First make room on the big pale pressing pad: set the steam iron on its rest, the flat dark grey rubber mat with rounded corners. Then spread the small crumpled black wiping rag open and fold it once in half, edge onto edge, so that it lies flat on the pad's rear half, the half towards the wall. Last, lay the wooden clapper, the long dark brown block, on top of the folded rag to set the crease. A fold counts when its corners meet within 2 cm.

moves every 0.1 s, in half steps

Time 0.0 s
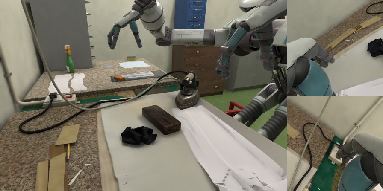C522 R477529495500600499404499471119t521486652i530630654m506630655e536528600 L562528364501600500596499529119t521513652i530370654m506370654e669549350

hold
R513500499500504500500t500503501i500497501m500496500
R535500495500512500500t500507501i500493501m500493500
R561500489500520500500t500510501i500490501m500490500
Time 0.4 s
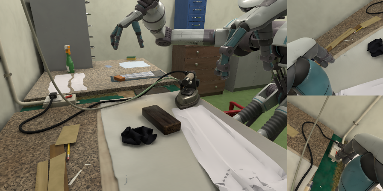C522 R482529494500600499403499477112t521492653i530624655m506625654e536528600 L562528364501600500596499529119t521513652i530370654m506370654e669549350

R584498484502528499500t500511500i500490500m500489500e501460502
R597498483502532499500t500510500i500490500m500489500e505420504
R603498485502536499500t500510500i500490500m500489500e508402502
R606500485502536499500t500510500i500490500m500489500e509400492
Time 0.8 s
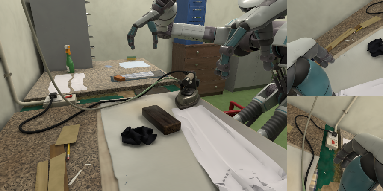C522 R503529490499600499400499500086t521505653i530610655m506611654e537515601 L562528364501600500596499529119t521513652i530370654m506370654e669550350

R603504485502534499500t500511500i500490500m500489500e513398483
R602510483501532497500t500511500i500489500m500489500e518392475
R600518484502530496500t500503500i500499500m500499500e520396471
R598526485502526496500t500511499i500494499m500497499e524398467
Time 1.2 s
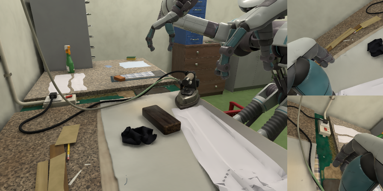C522 R521531487499600499402499520065t522515653i530601655m506601655e540494596 L562528364501600500596499529119t521513652i530370654m506370654e669549350

R596536484501524497500t499500500i500498500m500498500e523412460
R592546486501522497500t500499500i500499500m500499500e516436453
R588554487502518499500t501507500i500494500m500496500e513448448
R582558485502514499500t500501500i500499500m500499500e506466445
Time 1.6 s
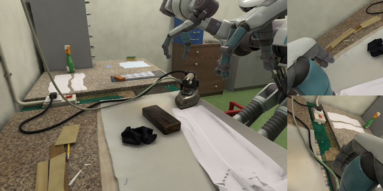C522 R543542484499600500407499536057t522520653i530596655m506598654e544479587 L562528364501600500596499529119t521513652i530370654m506370654e669549350

R581556486502514499500e499488440
R568550489501512497500e493506446
R549536492501508497500t500498500e494506459
R527522495501504497500i500501500
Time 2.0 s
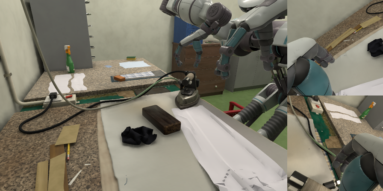C522 R555551481499600500409500542059t521518653i530598655m506598654e543478577 L562528364501600500596499529119t521513652i530370654m506370654e669549350

R512510497
hold
hold
R500502500i500499500
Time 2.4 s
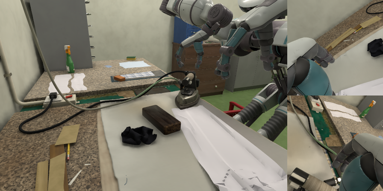C522 R557552481500600500410500543060t521518653i530598655m506598654e543478575 L562528364501600500596499529119t521513652i530370654m506370654e669549350

R500522500t500504500i500496500m500496500
R500542500i500498500m500499500e500502488
R498554501t501512499i500493499m500497500e506488487
R499554498t500501500i500499500e502494485
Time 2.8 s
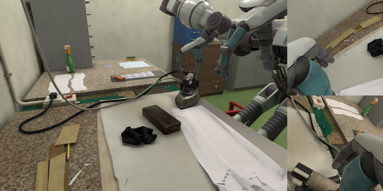C522 R556561481500600500410500543049t522525653i530593654m506596654e543478573 L562528364501600500596499529119t521513652i530370654m506370654e669549350

R500550500t500504500i500496500m500497500
R500546500t499496500i500502500m500499500
R498542501i500501500
R498538501t500497500
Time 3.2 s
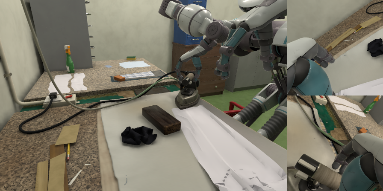C522 R557570481500600500410500543050t521523653i530593654m506594654e541482571 L562528364501600500596499529119t521513652i530370654m506370654e669549350

R500524500
hold
hold
hold
Rt500504500i500497500m500497500
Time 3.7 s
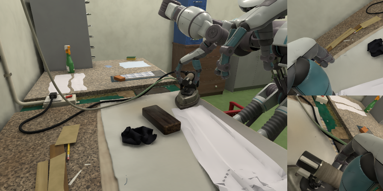C522 R557573481500600500410500543052t521522653i530594655m506594654e540484570 L562528364501600500596499529119t521513652i530370654m506370654e669549350

Rt500505500i500495500m500495500
hold
Rt500504500i500495500m500496500
Rt500503500i500495500m500496500
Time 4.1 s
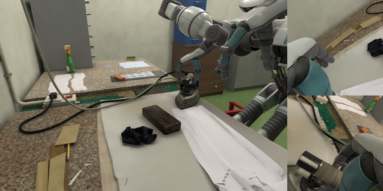C522 R557573481500600500410500543040t522527653i530588655m506588654e540484570 L562528364501600500596499529119t521513652i530370654m506370654e669549350

Rt500503500i500495500m500496500
Rt500503500i500495500m500496500
Rt500504500i500495500m500496500
Rt500504500i500495500m500496500
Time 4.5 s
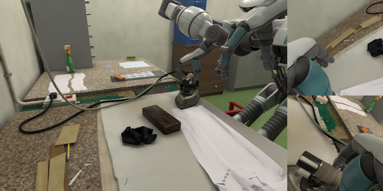C522 R557573481500600500410500543031t522530653i530581655m506583654e540484570 L562528364501600500596499529119t521513652i530370654m506370654e669549350

Rt499500500i500495500m500496500
Rt500499500i500495500m500496500
Ri500495500m500496500
Rt500499500i500495500m500496500
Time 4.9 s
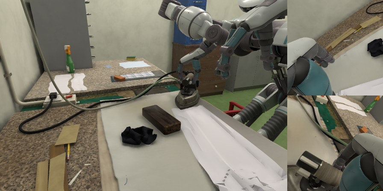C522 R557573481500600500410500543026t521530653i530575655m506578654e540484570 L562528364501600500596499529119t521513652i530370654m506370654e669549350

Ri500495500m500496500
Ri500495500m500496500
Ri500495500m500495500
Ri500494500m500495500
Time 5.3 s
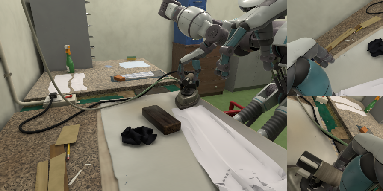C522 R557573481500600500410500543021t521529653i530569655m506573654e540484570 L562528364501600500596499529119t521513652i530370654m506370654e669549350

Ri500494500m500495500
Ri500499500m500495500
Rm500495500
Rt500504500i500496499m500501500
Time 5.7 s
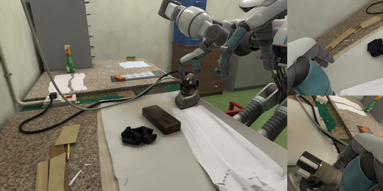C522 R556573481500600500410500543018t521529653i530568655m506567654e540484570 L562528364501600500596499529119t521513652i530370654m506370654e669549350

Rt501513498i500490497m500499499
Rt502522495i499484494m500496497
Rt502527493i499480492m500493497
hold
Rt502526493i499480492
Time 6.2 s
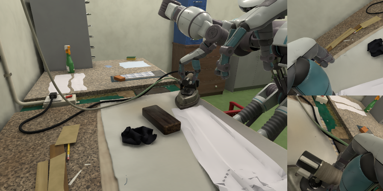C522 R557573481500600500410500543012t522533653i531566655m506565653e540484570 L562528364501600500596499529119t521513652i530370654m506370654e669549350

hold
hold
R500482500
R499464498
R499448498e515468510
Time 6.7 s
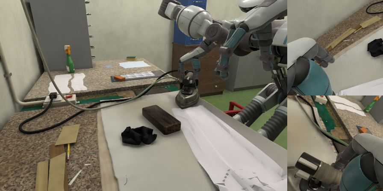C522 R556570481501600500410500543013t521532653i532566655m506566654e540483571 L562529364501600500596499529119t521513652i530370654m506370654e669549350

R502438499
R504426500
R503436501500500500500
R500458500
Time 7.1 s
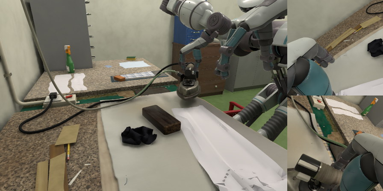C522 R557560481500600500410500543013t519533653i533566655m506567654e543477573 L562528364501600500596499529119t521513652i530370654m506370654e669549350

hold
hold
hold
R503484501
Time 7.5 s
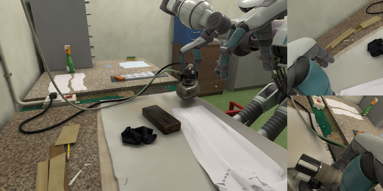C522 R556560481500600500410500543013t519533653i533566655m506567654e543477573 L562529364501600500596499529119t521513652i530370654m506370654e669549350

hold
R496486509500504500500
R484486524500512500500
R471486541498522501500
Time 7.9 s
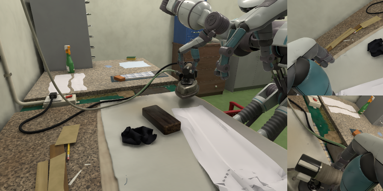C522 R555560483500600501411500546013t519533653i533566655m506567654e543477575 L562529363501600500596499529119t521513652i530370654m506370654e669549350

R460486557498530501500e504502549
R456488566500534500500e504504553
R454486567500536500500e505506555
R455486565500536500500e507504554
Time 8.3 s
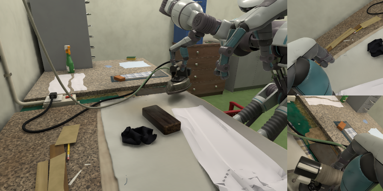C522 R544560497500600499427500568013t517533653i533565655m506568655e543479586 L562529364501600500596499529119t521513652i530370654m506370654e669549350

R454486567500536500500e509506550
R454486567501536502500e509504550
R454486567501536502500e510506548
R455484565502536499500e510506548
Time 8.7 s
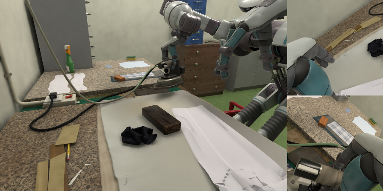C522 R534560512500600500446500584013t516534653i533565655m505568655e545482598 L562529364501600500596499529119t521513652i530370654m506370654e669549350

R455484565502536499500e512504547
R453484566501536502500e512508547
R453486566501536502500e513506544
R458492563500534500500e511508538
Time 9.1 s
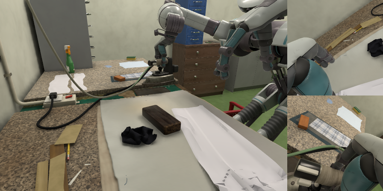C522 R523560525500600500470500595013t516534653i533565655m505568655e547485608 L562528364501600500596499529119t521513652i530370654m506370654e669550350

R466502551500528500500e507512531
R478518537501520502500e500518516
R490532518501512502500e495520508
R499538505e492522498
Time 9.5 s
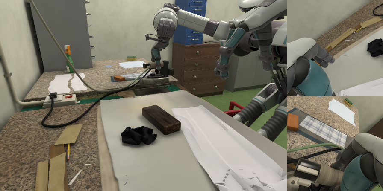C522 R519568532500600500482500598013t516534653i533565655m505568655e547489613 L562528364501600500596499529119t521513652i530370654m506370654e669549350

R502536499e492516495
R504522500e495510496
R504502500e499502498
Re502496499
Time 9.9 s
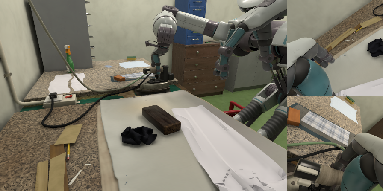C522 R519574532500600500481500598013t516534653i533565655m505568655e545492612 L562529364501600500596499529119t521513652i530370654m506370654e669549350

hold
hold
hold
hold
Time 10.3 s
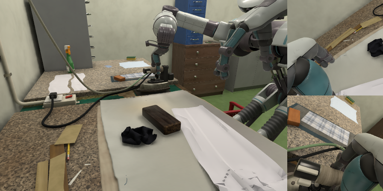C522 R519574532500600500481500598013t516534653i533565655m505568655e546492612 L562529364501600500596499529119t521513652i530370654m506370654e669549350

R505482501
hold
hold
hold
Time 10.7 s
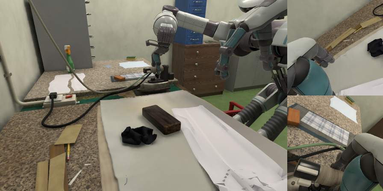C522 R519573532500600500481500598013t516534653i533565655m505568655e546492612 L562529364501600500596499529119t521513652i530370654m506370654e669549350

hold
hold
hold
hold
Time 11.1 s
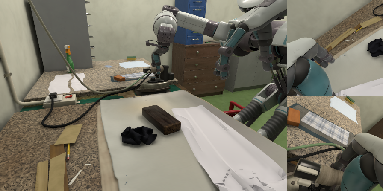C522 R519573532500600500481500598013t516534653i533565655m505568655e546492612 L562529364501600500596499529119t521513652i530370654m506370654e669549350

hold
hold
R502492503500506500500
R501498506500510500500
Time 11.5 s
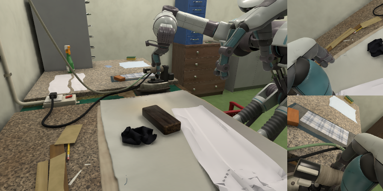C522 R519574532500600500484500599013t516534653i533565655m505568655e546492612 L562529364501600500596499529119t521513652i530370654m506370654e669549350

R500502507500512500500e499502498
R500502507500512500500
R502500503500510500500e500496496
R502500503500508500500e502488496
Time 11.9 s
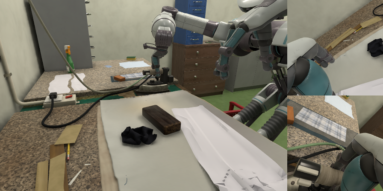C522 R518578533500600500490500600013t516534653i533565655m505568655e545494612 L562529364501600500596499529119t521513652i530370654m506370654e669549350

R502498503498506501500e505480492
R504498502e506480494
Ri496483493m501492496e502486496
Le500500500
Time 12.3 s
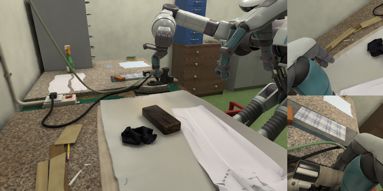C522 R519578533500600500492500600012t515533653i531564655m506567654e545490610 L562529364501600500596499529119t521513652i530370654m506370654e669549350

Re503498501
R503496505e503500501
Rm500495497e502494499
L503498501
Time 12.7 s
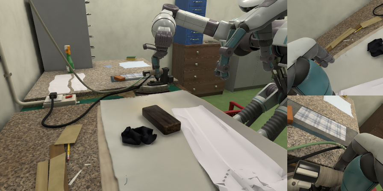C522 R518578533500600500492500600013t515533653i528565655m506567654e545490610 L562528364501600500596499529119t521513652i530370654m506370654e669549350

hold
R502508503t507520496i501486495m500496498
Rt502507499i501495498m500499499
R502506503t500499500i500501500m500501500
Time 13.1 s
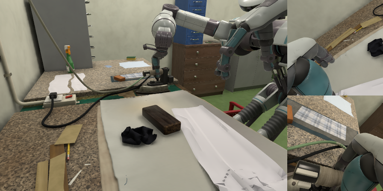C522 R519579533499600500492500600013t515532653i529565655m506566654e545491610 L562528364501600500596499529119t521513652i530370654m506370654e670549350

R502506503
R502508503i499502500m500502500
Rt501500500
Rt500498500i499503500m500504501
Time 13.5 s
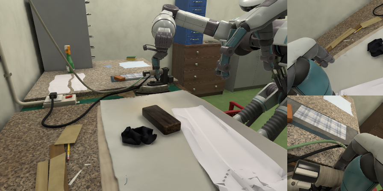C522 R519580534500600500492500600017t514530653i528566655m506568654e545491610 L562528364501600500596499529119t521513652i530370654m506370654e670549350

Rt503495500i500508500m500509501
Rt505492500i501512499m500513500
Rt507490500i502519500m500513500
Rt505491500i501517500m500514500
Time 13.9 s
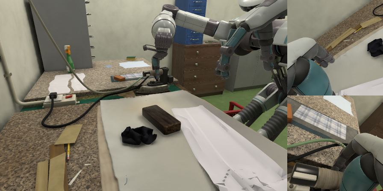C522 R519580534500600500492500600038t519522653i529579654m506581654e545491611 L562528364501600500596499529119t521513652i530370654m506370654e670549350

Rt503492500i501515500m500514500
Rt500496500
Rt500500501i501508500m500511501
Ri500503501m500509502
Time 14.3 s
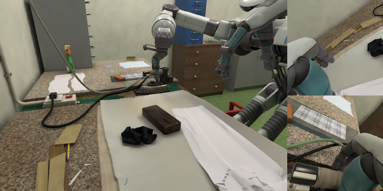C522 R519580534500600500492500600057t522516653i530595654m506592653e545491610 L562528364501600500596499529119t521513652i530370654m506370654e670549350

Rt500503500m500509502
Rt500503500i500499500
Rt500503500m500508503
Rt500503500
R498500501t500503500m500508503
R498486501
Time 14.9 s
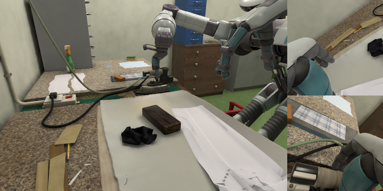C522 R519579533500600500493500600054t522520653i530594654m506594654e545491610 L562528364501600500596499529119t521513652i530370654m506370654e670549350

R499466503
R501442502
R501426502m500497499e517464509
R498422508m500494498e520462514
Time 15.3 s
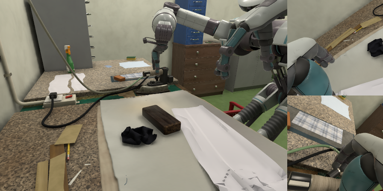C522 R519569534500600500492500600057t521520653i530594654m506600656e548486612 L562528364501600500596499529119t521513652i530370654m506370654e670549350

R494422518e522468522
R489424532m500497499e527472533
R485426544e534464538
R484434554m500499500e541458541
